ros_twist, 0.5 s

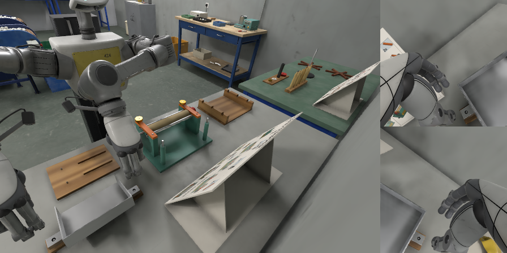R 734 -398 149, -1 0 -100, 100 -4 -1, 44, tips 14 21 134, 25 81 136, 7 81 135, -11 43 71. L 734 -186 147, -1 0 -100, -100 4 1, 43, tips 14 -21 134, 26 -80 135, 7 -80 135, -11 -44 71. Base. Camera 1074 -296 554, -55 56 -62, 67 74 7

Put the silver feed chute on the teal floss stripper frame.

right_twist: {linear: {x: 0.005, y: -0.005, z: -0.140}, angular: {x: 0.00, y: 0.01, z: 0.05}}
right_gripper: {position: 0.044}
right_thumb: {thumb_x: 0.000, thumb_y: 0.000, thumb_z: 0.000}
right_index: {index_x: 0.000, index_y: 0.000, index_z: 0.000}
right_middle: {middle_x: 0.000, middle_y: 0.000, middle_z: 0.000}
right_ring: {ring_x: 0.000, ring_y: 0.000, ring_z: 0.000}
left_twist: {linear: {x: 0.003, y: -0.008, z: -0.143}, angular: {x: 0.00, y: 0.01, z: 0.04}}
left_gripper: {position: 0.043}
left_thumb: {thumb_x: 0.000, thumb_y: 0.000, thumb_z: 0.000}
left_index: {index_x: 0.000, index_y: 0.000, index_z: 0.000}
left_middle: {middle_x: 0.000, middle_y: 0.000, middle_z: 0.000}
left_ring: {ring_x: 0.000, ring_y: 0.000, ring_z: 0.000}
cmd_vel: {linear: {x: 0.000, y: 0.000}, angular: {z: 0.000}}
